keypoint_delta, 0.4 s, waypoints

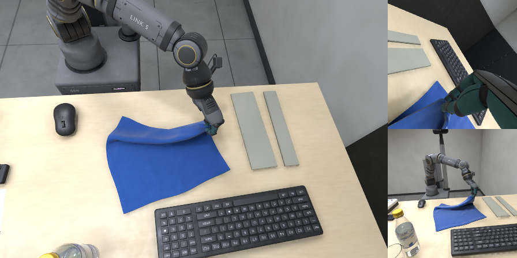R 85 568 292, -1 100 0, 50 1 -86, 1, tips 12 30 105, 15 44 106, 3 42 106. Camera 1537, 7 89 45, 100 -7 0

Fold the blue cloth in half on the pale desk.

R517546451502499494502499505t502519493i502488496m501495497
